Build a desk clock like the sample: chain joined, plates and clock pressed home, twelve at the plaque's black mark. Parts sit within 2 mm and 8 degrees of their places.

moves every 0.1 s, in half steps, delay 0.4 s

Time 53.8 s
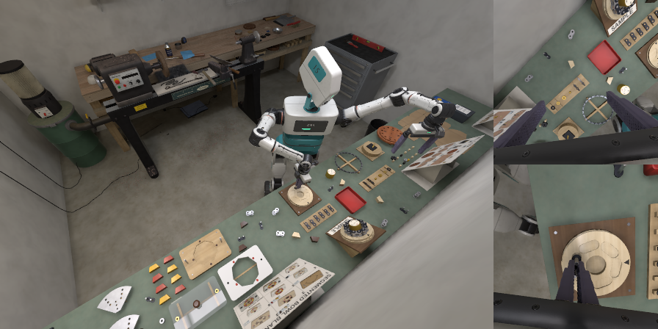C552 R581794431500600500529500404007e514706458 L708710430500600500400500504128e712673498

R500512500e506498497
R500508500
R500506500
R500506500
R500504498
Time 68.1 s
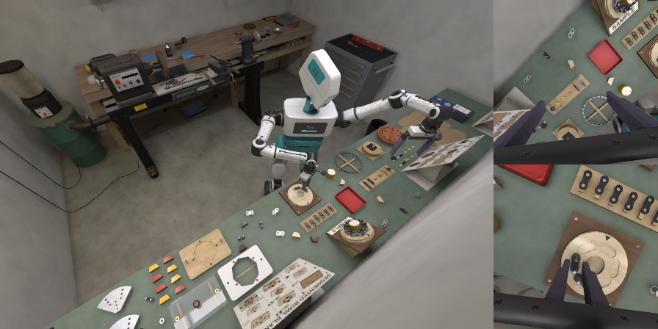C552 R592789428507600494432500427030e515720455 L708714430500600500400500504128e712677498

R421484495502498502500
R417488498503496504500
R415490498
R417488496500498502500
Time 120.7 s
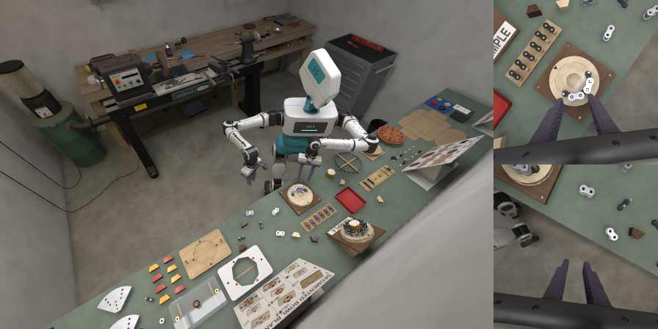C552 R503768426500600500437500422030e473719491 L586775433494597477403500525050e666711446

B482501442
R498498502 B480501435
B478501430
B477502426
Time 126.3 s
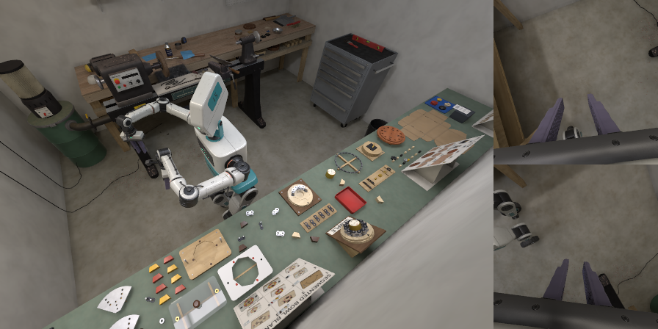C552 R313768486500600500400500506030e349719549 L367774422478597492464500593050e423711366

B568500500
B566500500
B564500499
B561500499
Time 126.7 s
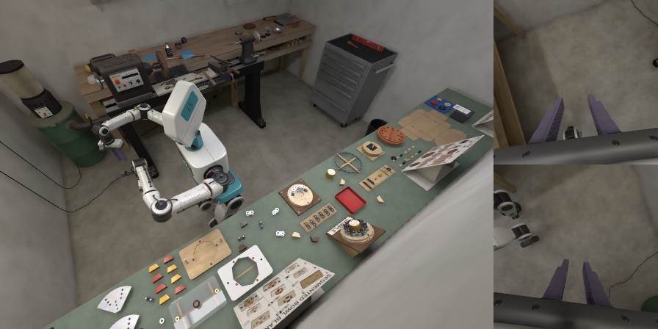C552 R289768471500600500400500506030e329719536 L344774408478597492464500593050e403711353

B559500500
B557500500
B554500500
B551500500
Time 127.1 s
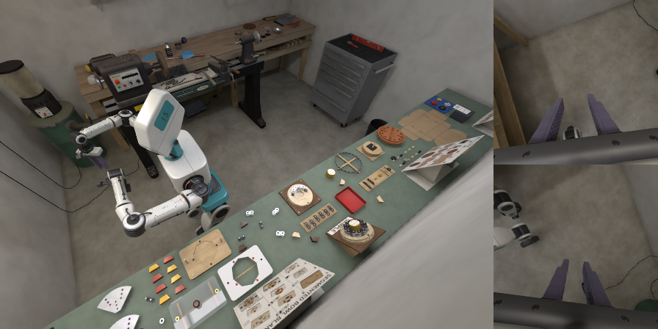C552 R262768455500600500400500506030e299719517 L316774391478597492465500594050e373711334

B548500500
B545500500
B542500500
B538500500
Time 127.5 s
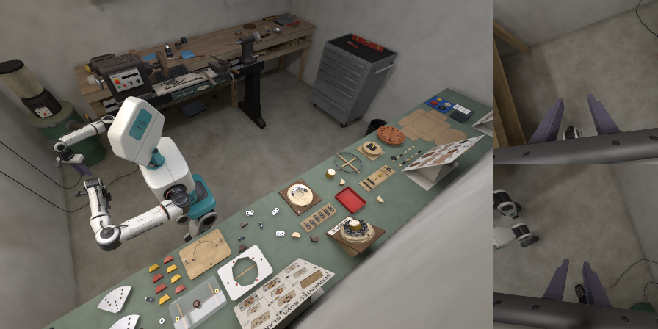C552 R244768443500600500400500506030e283719507 L298774379478597492465500594050e357711324

B535500500
B531500500
B528500500
B524500500
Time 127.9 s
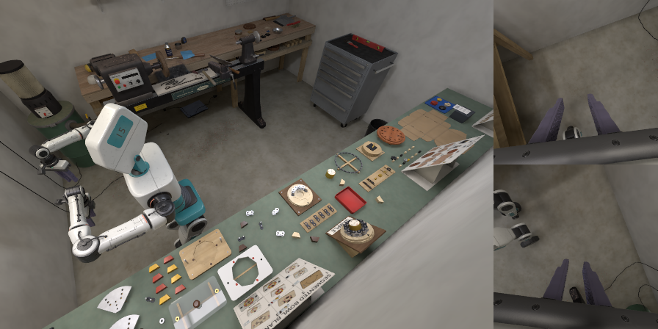C552 R226768432500600500400500506030e263719494 L280774368478597492465500594050e337711311

B520500500
B516500500
B512500500
B508500500
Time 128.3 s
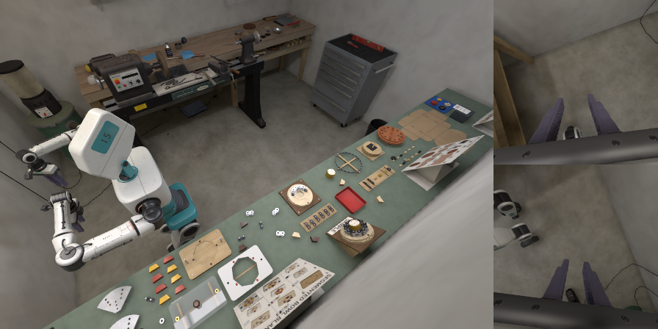C552 R215768425500600500400500506030e252719488 L269774361478597492465500594050e326711305

B504500500
B502500502
B501500508
B502500517
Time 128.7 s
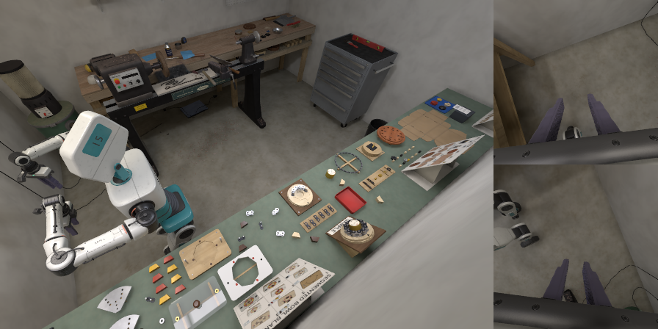C552 R211768422500600500400500506030e247719485 L265774358478597492465500594050e321711302

B503500527
R500500498 L502500498500498500500 B504500536
B505500545
R502500498 L502500498 B507500552
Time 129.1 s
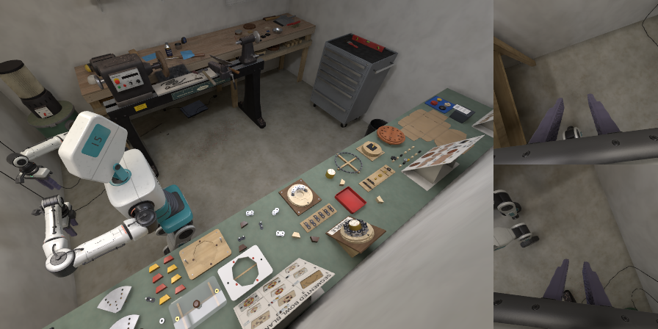C552 R210768418500600500400500503030e245719482 L265774356478597491462500593050e323711300

B507500559
R500500498 B508500564
R500500498 B508501570
L500500498 B509501574
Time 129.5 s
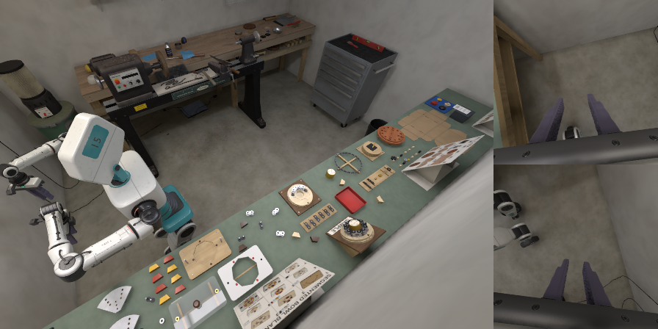C552 R208768400500600500400500492030e237719470 L270774345479597488451500587050e332711297

R502500498500498502500 B509501577
B509501579
R500500500500500500500 B509501580
B509500580
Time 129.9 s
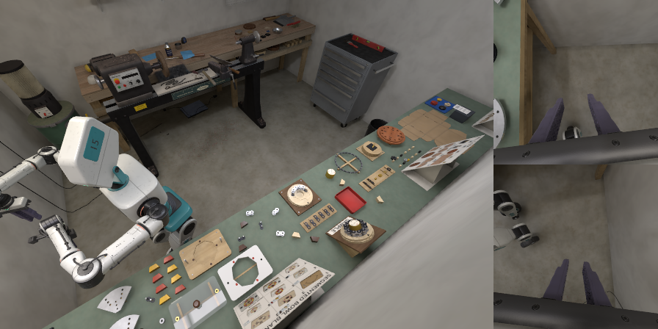C552 R210768363500600500405500469030e222719434 L284774323482597484433500574050e357711291

R500500500 B509500579
B509501577
B508501573
B508500569
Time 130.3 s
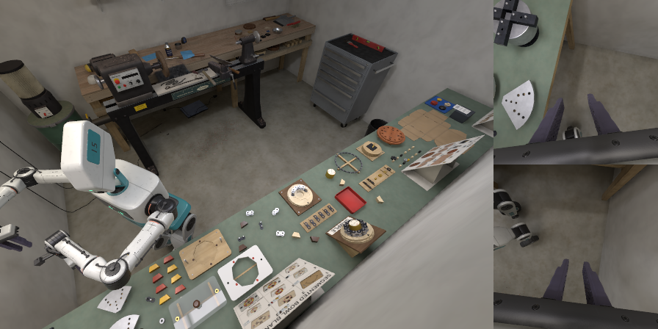C552 R222768325500600500415500447030e216719397 L303774304487597480417500555050e382711291

B507500563
R498500502 B507500557
B506501550
B505501542
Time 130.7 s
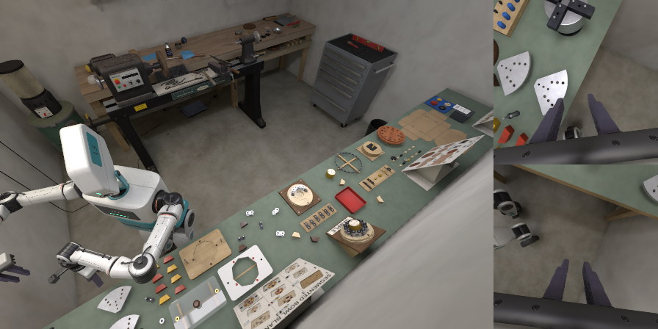C552 R241768294500600500430500429030e218719363 L325774292491597478406500535050e404711297

R498500500 L498500500 B504500534
B503500525
B502500516
R498500502 L498500502
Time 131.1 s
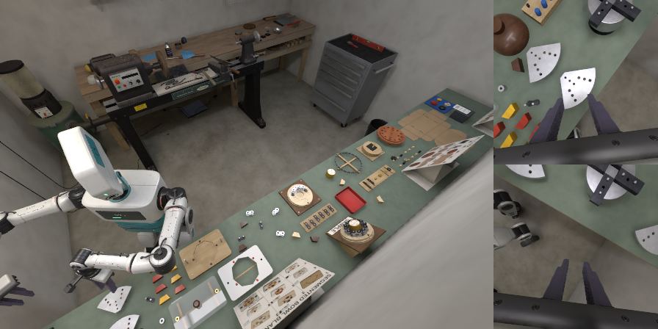C552 R256768277500600500440500420030e223719344 L339774287495597477402500521050e416711302

hold
hold
hold
hold
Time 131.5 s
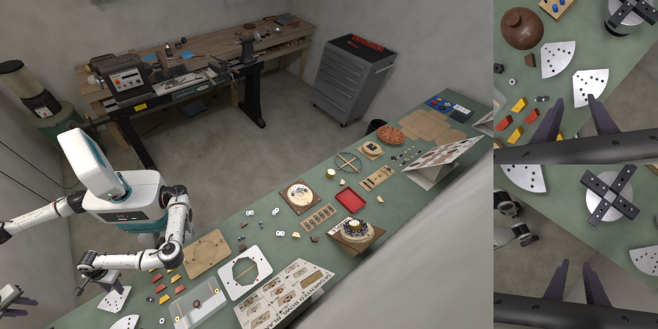C552 R264768270499600500446500416030e228719333 L346774285496597477401500515050e423711306

B504500500
B515500500
B529500500
B536500500
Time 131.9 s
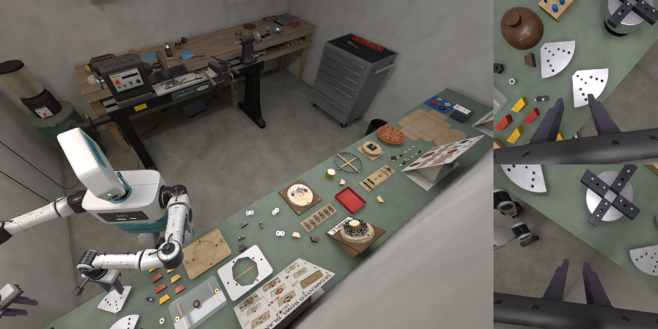C552 R264768270500600500446500416030e227719333 L346774286496597477401500515050e423711307

B533500500
B518500500
hold
hold
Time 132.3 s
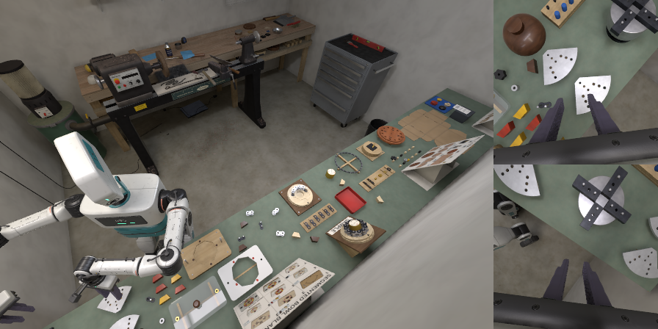C552 R264768260500600500446500416030e228719323 L346775275496597477401500515050e423711296

hold
hold
hold
hold
